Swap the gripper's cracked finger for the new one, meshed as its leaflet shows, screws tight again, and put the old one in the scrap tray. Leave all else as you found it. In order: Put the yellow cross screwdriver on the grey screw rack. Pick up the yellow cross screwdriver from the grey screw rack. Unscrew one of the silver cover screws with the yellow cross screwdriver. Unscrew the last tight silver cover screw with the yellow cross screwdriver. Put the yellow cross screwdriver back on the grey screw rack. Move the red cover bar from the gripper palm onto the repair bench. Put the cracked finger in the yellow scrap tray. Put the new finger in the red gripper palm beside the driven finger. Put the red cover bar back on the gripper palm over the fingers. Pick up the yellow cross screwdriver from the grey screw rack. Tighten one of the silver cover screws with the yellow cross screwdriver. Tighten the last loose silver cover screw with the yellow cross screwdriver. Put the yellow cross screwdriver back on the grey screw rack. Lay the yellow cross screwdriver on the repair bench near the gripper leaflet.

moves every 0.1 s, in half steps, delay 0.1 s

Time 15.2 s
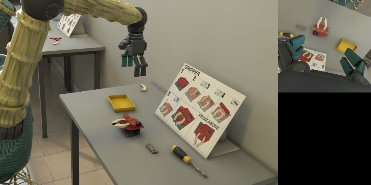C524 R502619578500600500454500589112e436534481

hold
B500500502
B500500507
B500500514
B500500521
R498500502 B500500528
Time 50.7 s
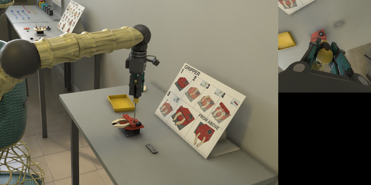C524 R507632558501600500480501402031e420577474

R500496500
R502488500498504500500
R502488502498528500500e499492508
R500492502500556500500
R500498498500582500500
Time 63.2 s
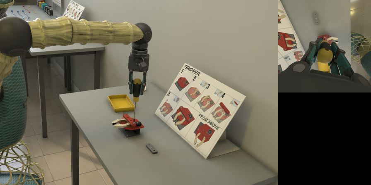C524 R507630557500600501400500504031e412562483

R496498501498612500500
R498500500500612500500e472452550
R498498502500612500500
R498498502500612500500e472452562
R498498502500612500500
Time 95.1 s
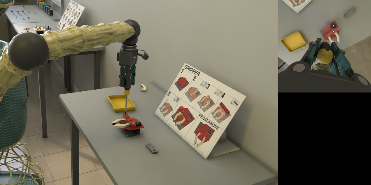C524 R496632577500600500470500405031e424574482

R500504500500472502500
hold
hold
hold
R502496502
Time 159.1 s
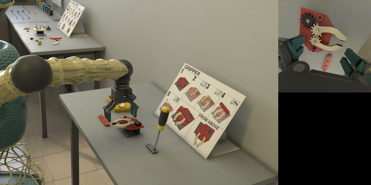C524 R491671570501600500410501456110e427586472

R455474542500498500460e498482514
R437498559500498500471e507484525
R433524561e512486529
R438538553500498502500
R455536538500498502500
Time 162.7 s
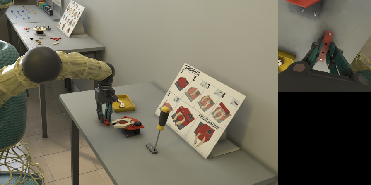C524 R471682588500600500411500454021e432583483

R510420481e468488474
R519426461e465492466
R528436450e467498462
R537448443e471506462
R547456441
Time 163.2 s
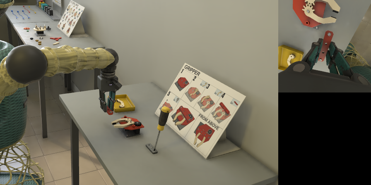C524 R476663579500600501411500454021e424581475

R566472449
R586490460
R592508476e530518516
R583520487e537520521
R554528495
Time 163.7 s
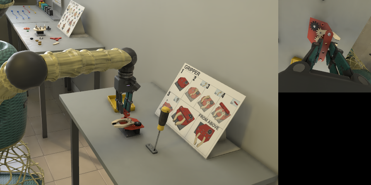C524 R496659568499600500411499454021e424584472

R524530501
R506520503
hold
hold
hold
hold
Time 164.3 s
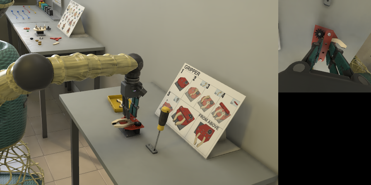C524 R502664567500600500411500454021e428586474

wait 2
R500502500
R500508500500502500500
R500512498
R500512500
R500510500
R500508500
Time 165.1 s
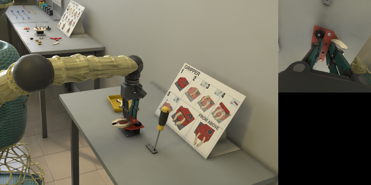C524 R502666567500600500411500455021e429587474

R500508500
R500510500
R500510502
R500508502
R500506500
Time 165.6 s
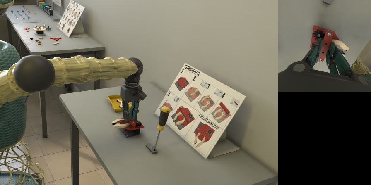C524 R502669567500600500411500455022e429588474

hold
hold
R500502500500500500518
hold
hold
hold
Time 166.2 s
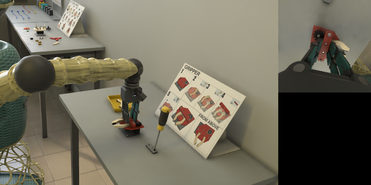C524 R502670567500600500411500455035e429588474

hold
hold
R500480500e498498498
R502456500500500500522e492492499
R515432488e488484500
R531418476e488482502
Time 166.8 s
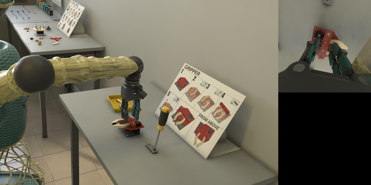C524 R502665567500600500411500455040e428587474

R549414461498500502500e493484505
R562422449e499490510
R569428442497500506500e508492517
R571432438495500509500e518494526
R574436438493500509500e525494537
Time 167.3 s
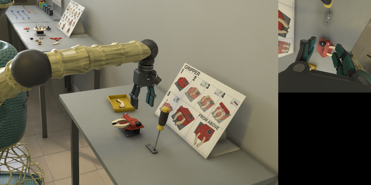C524 R516644555497600499411497455062e428584476

R575440440493498511500e532496546
R571446442493498511500e537496552
R564456449491500509500e537500554
R548480463491500509500
R533502477493498509500
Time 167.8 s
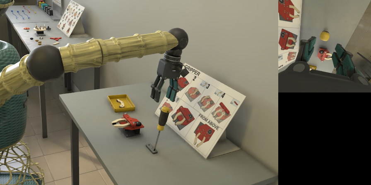C524 R535628539487599495412486454062e436583488

R517510488
R506504499
hold
hold
R500502500
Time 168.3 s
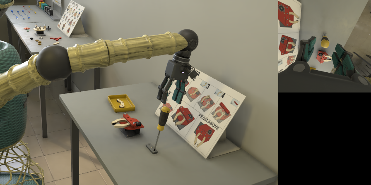C524 R540628536483598492413481454062e440585493

hold
R498498498
R498498500
hold
hold
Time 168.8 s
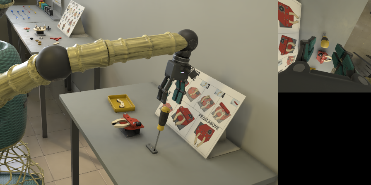C524 R539629536483598492413481454062e440584492

R492520499500500498500
R483544496499500496500
R481566492501500496500
R485576496e493526461
R490570497e500528470
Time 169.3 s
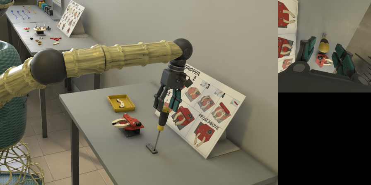C524 R536640535486599492413483454062e437586487

R492552497
R494528497
hold
hold
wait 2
R498498502
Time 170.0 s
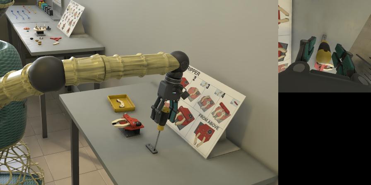C524 R535649534485599492413483454062e437590482

hold
hold
R500498502
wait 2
R498498500500500500460
R498498500500500500460
R500500500500500500460
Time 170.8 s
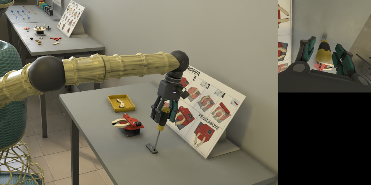C524 R535649534485599492413483454062e437590482

R500500502500500500461
hold
hold
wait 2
R500500500
R500498500
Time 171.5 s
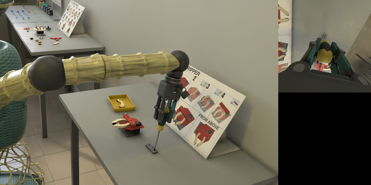C524 R535649534485599492413483454031e437590482

R500490500
R500478502
R500458502
R495446507500494498500
R481434523504474499500e488482502
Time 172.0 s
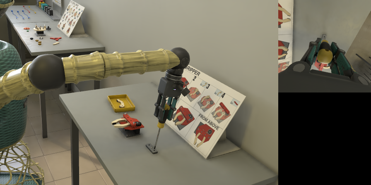C524 R535644534485599492413484454031e437588483

R461426541508450501500e483482494
R442436562512426500500e478486485
R429454576514408500500e479492481
R426468582514402498500e483500480
R426478582514402498500e489506481
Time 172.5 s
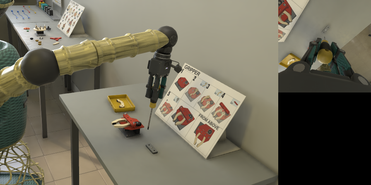C524 R523628547490599494450490414031e432584481

R426482582512400498500e494508487
R426484582510400499500e499508492
R428496582510404497500e505512495
R436510577508412497500e510516497
R454522552506438497500
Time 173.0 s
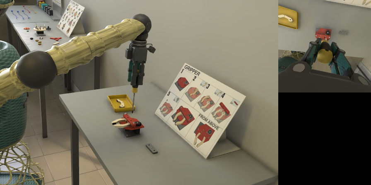C524 R503624569498600498539499408031e430586477

R476526529504466499500
R491516511502486500500
R499506504
hold
hold
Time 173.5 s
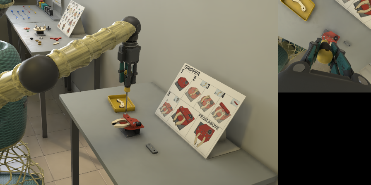C524 R497628576500600500566500425031e432588477

hold
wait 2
R498502500
R496506501
R498512500
R500516500500504502500
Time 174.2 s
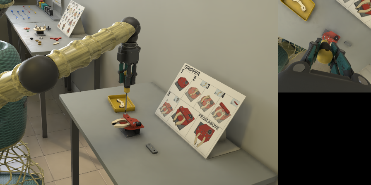C524 R496629576500600500566500425031e432588477

R498512502500528502500
R498506502500558500500e492486501
R498504502500582500500
R498504502500598500500e485472508
R498504502500604500500
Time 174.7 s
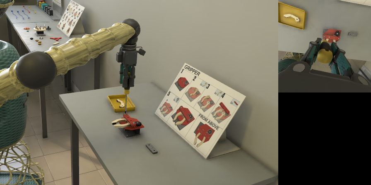C524 R496631577500600500523500403031e430585477

R499504504500606500500
R499504504498608502500e482464516
R499504504498610502500
R500504502500610502500e478462519
R500504502500610500500
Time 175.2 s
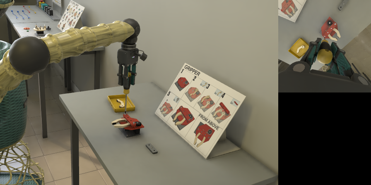C524 R496631577500600501429500429031e424576480

R500504502498610500500e477458525
R500504502498610502500
R502504500498610502500e476454531
R500504500498610502500
R500504502498610502500e473452540
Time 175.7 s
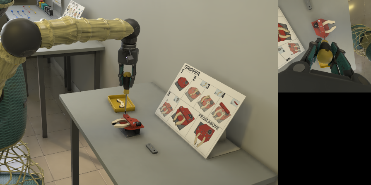C524 R496631578501600501403501526031e417564487

R500504502500612502500
R500504502500616502500e468450547
R500504502500616502500
R500504502498614502500e466450561
R500504502498616500500
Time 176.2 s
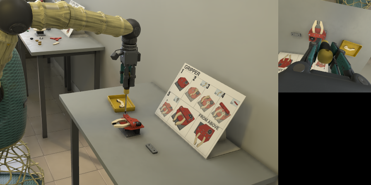C524 R497631578500600501477499597031e408550499

R500504502498616500500e463452573
R500504500498616500500
R500504500498616502500e463456586
R500504500498616502500
R500504498498608500500e468464595
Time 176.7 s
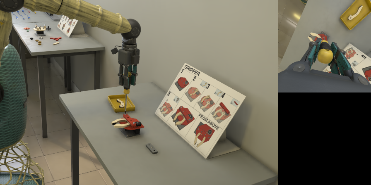C524 R497631578500600501577499564031e398537518

R500504498496592501500
R500504498496568501500
R500504500498534502500
R500504500498510502500
hold
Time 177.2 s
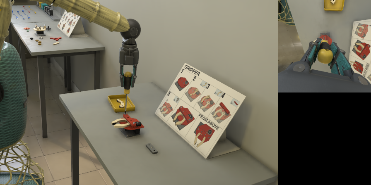C524 R497631577500600500600500507031e391531537

hold
R499496504498498500500e502502498
R501488504498494500500
R501486504500470500500
R499492504500442500500
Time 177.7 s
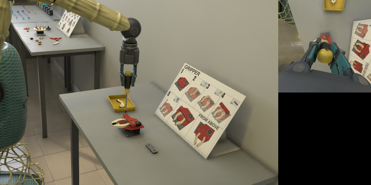C524 R497629578500600500599500511031e391531537

R496500503500414502500e527522426
R496502501500396502500
R498500500500390500500e536538406
R496498501502388500500
R496498501502388502500
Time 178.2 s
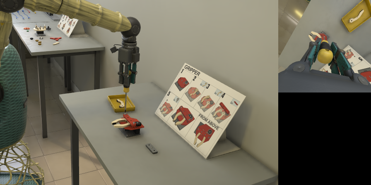C524 R496629578501600499554500584031e398538517

R498500498500388502500e539548426
R500500500500388500500
R500500498500388500500e538552436
R498500498500388500500
R498500498500388500500e536552449
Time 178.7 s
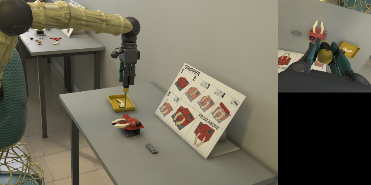C524 R496629577500600500452500588031e408551498

R500500498500388500500
R502500498500388500500e533552459
R500500500500388502500
R502500500500388502500
R502500500500390500500e531548472
